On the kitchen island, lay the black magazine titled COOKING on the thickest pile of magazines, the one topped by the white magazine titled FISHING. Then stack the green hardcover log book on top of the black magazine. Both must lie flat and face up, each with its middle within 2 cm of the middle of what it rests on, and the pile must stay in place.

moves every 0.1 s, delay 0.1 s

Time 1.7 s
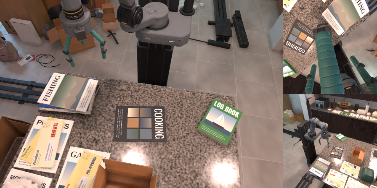C557 R446659402500600500402500518128e476594452

hold
R500502500
R500509500e500509500
R500517500e500518500
R500523500e500522500
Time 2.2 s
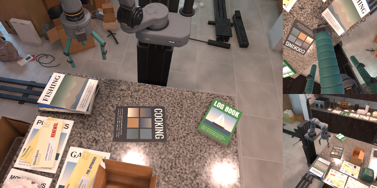C557 R446662402500600500402500518128e476596452

R500526500e500521501
R500525500e500521501
R500522500e500521500
R500520500e500521500
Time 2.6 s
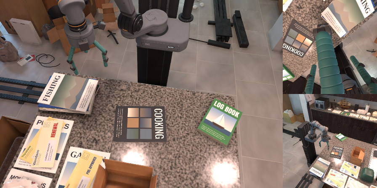C557 R446673402500600500402500518128e476605452

R500520500e500521500
R500517500e500521500
R500511500e500518499
hold
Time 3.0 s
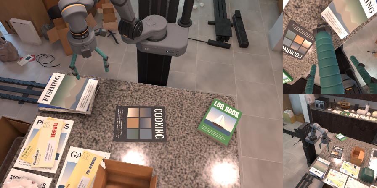C557 R446681402500600500402500518128e476614452

hold
hold
hold
R500501500
B500502500
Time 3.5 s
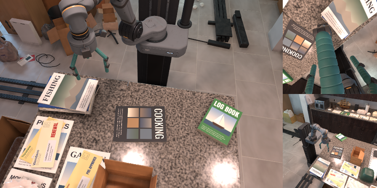C557 R446681402500600500402500518128e476616452

B500511500
B500524500
B500538500
B500549500
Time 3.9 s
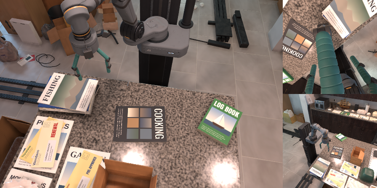C557 R450682401501600500402501518128e481616451

B500557499
B500560499
B500559499
B500555500
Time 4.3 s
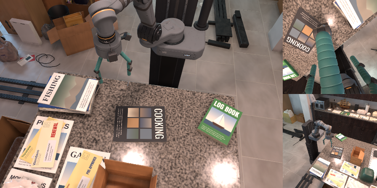C557 R474682397500600500402500518128e504616447

B500548500
B500537500
B500524500
B500510500
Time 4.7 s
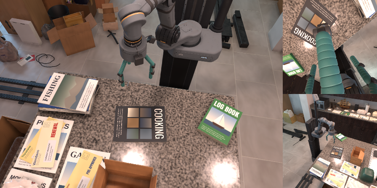C557 R496681393500600500402500518128e525616443

hold
hold
hold
hold
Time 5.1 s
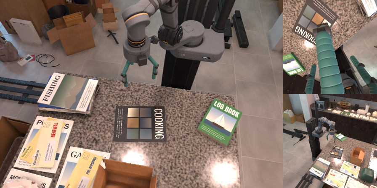C557 R497682393500600500402500518128e527616443

hold
hold
hold
R501506496500500500464
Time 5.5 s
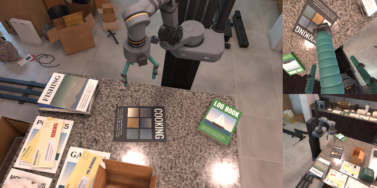C557 R497682393500600500402500518128e527616443

R502514492
R502522486
R502529482
R504537479
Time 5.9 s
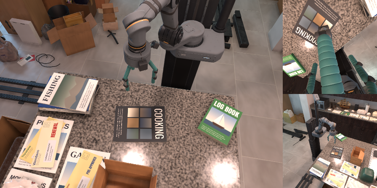C557 R498687389500600500402500519116e527617440

R505541476
R505543475
R504543475
R503543476
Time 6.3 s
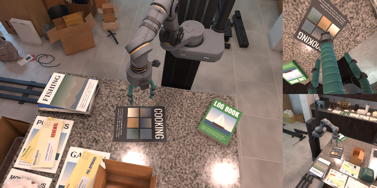C557 R500704380500600501402500519092e525621431

R502544477
R502545482
R502546487
R502542490
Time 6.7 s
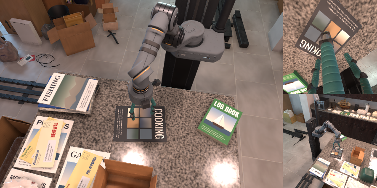C557 R501721371500600501402500519092e523628419

R501536493
R500526494
R500518496
R500509498
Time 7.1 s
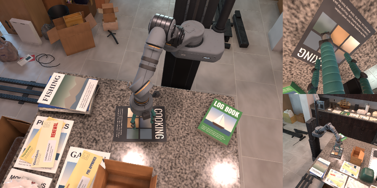C557 R502740367500600501402500519092e521634412

hold
hold
hold
hold
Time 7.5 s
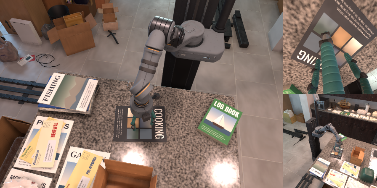C557 R502742366500600500402500518092e521635411

R500509499
R500518498
R500521498
R500518499
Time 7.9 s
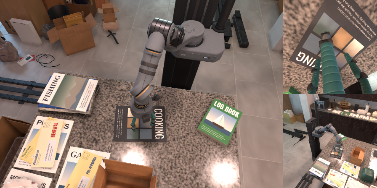C557 R502746366500600500402500519092e520637410

R500514500
R500511501
R498509506500501500500
R496508512
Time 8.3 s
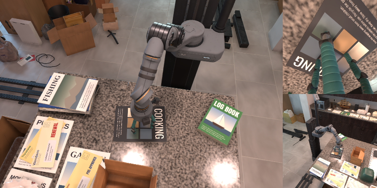C557 R502751366500600500402500519093e519640408

R494508521501501500500
R491508528501502500500
R489507531501502500500
R488507530502502500500
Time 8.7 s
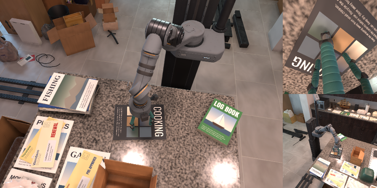C557 R500751372500600499402501521093e517637412

R488507530502502500500
R487507531502502500500
R487507532502503500500e489498517
R487507531e489499516
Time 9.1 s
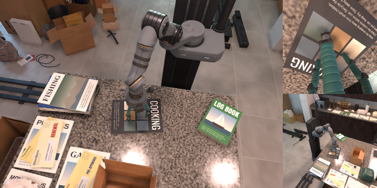C557 R495751383501600498403501524092e514634419

R488507531503502501500
R489507531503503501500
R490508531
R491508532503502500500
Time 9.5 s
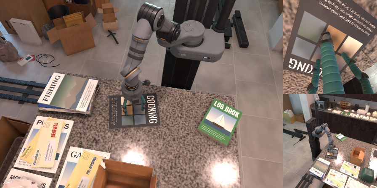C557 R490751394501600498404501527092e510632427

R492508532503502500500
R493507532503503500500
R494507532
R495508532503502500500
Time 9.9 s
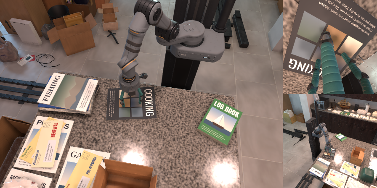C557 R487751405500600498405501530092e507629435

R497507533503502500500
R499507533503502500500
R501507532503502500500
R502507529503502500500
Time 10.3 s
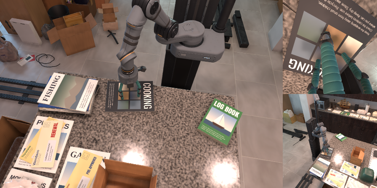C557 R485751417500600498406501533092e505627442

R502507524
R502507518
R501507512503500500500
R501507508
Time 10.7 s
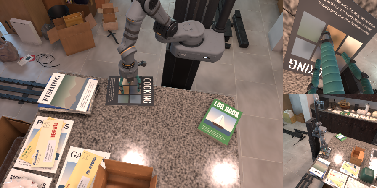C557 R485751426500600498406501535092e505625447

hold
hold
R501498506502500500504
R501490508501501499500
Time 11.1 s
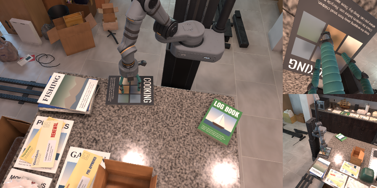C557 R486751426501600498406501535092e505625448

R500485509496504497500
R502485512491507494500
R502487515488508492500
R501489516487509490500
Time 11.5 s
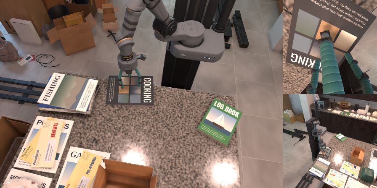C557 R486745431506599490410510542098e506622457

R501489515486509490500
R502488514485510490500
R502489515485510490500
R501492516485510490500
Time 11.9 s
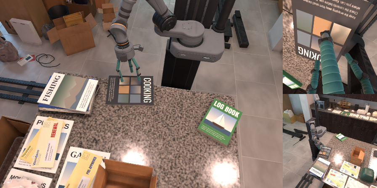C557 R487741437516594472418529549098e503621474

R501495516485510491500
R501496515485510491500
R501496515485510491500e479511528
R500496515486509490500e476513527
